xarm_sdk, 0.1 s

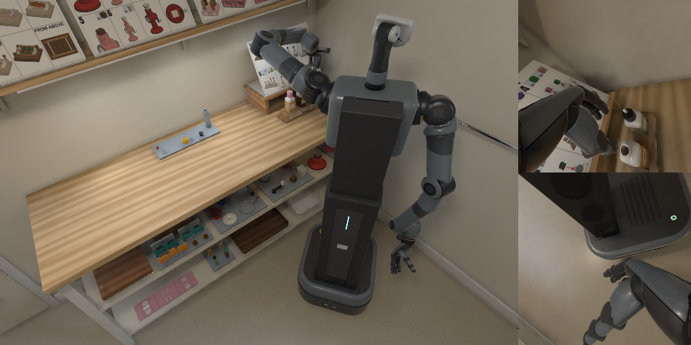R -119 -299 467, -80 -39 -46, 22 52 -82, 96, tips 17 -13 122, 29 106 123, 6 107 125, -18 107 121. L 614 308 1081, 1 0 -100, -100 -4 -1, 48, tips 17 -15 123, 27 -79 125, 6 -79 124, -13 -40 66. Base. Camera -986 27 1896, 65 28 -70, 32 -94 -8
right.set_servo_cartesian([-118.9, -298.7, 466.8, -119.5, -19.3, 126.4])
right.set_gripper_position(850)
right.move_thumb(16.9, -12.7, 122.0)
right.move_index(29.1, 106.0, 123.5)
right.move_middle(5.6, 106.9, 124.6)
right.move_ring(-18.0, 106.8, 121.1)
left.set_servo_cartesian([613.7, 307.9, 1081.3, -179.5, -0.2, -87.8])
left.set_gripper_position(421)
left.move_thumb(17.0, -15.0, 123.4)
left.move_index(26.5, -79.3, 124.5)
left.move_middle(5.6, -78.9, 124.2)
left.move_ring(-13.1, -40.1, 65.8)
base.move(0.0, 0.0, 0.0)

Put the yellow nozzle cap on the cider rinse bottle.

right.set_servo_cartesian([-119.0, -298.5, 466.8, -119.5, -19.3, 126.4])
right.move_thumb(16.8, -12.6, 122.0)
left.set_servo_cartesian([577.8, 347.5, 1083.8, -179.9, 0.1, -79.0])
left.set_gripper_position(424)
left.move_thumb(17.0, -14.9, 123.4)
left.move_index(26.7, -79.8, 124.6)
left.move_middle(5.6, -79.0, 124.2)
left.move_ring(-13.2, -40.1, 66.3)
